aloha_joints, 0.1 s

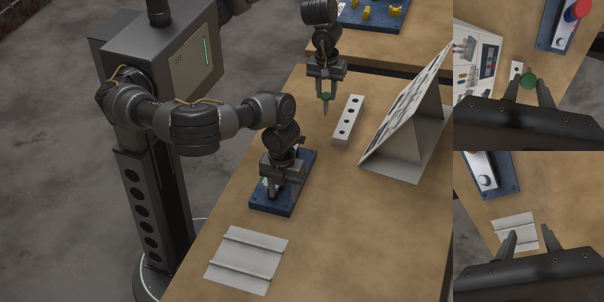R joints 111 26 -114 109 -70 13 -104, 501 -199 182, 0 0 -100, 100 8 0, 50. L joints 119 28 -114 118 -70 17 92, 469 201 224, 0 0 -100, -100 -8 0, 33. Torso joints 794. Base. Camera 967 -1171 1304, -41 63 -66, 88 47 -10
[2.072, 0.488, -1.998, 2.054, -1.214, 0.303, 1.604, 0.30, 1.943, 0.462, -1.996, 1.906, -1.226, 0.233, -1.810, 0.45, 0.794, 0.000, 0.000, 0.000]

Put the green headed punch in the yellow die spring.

[2.088, 0.352, -1.933, 2.058, -1.192, 0.347, 1.761, 0.00, 1.944, 0.463, -1.996, 1.908, -1.226, 0.233, -1.810, 0.46, 0.794, 0.000, 0.000, 0.000]
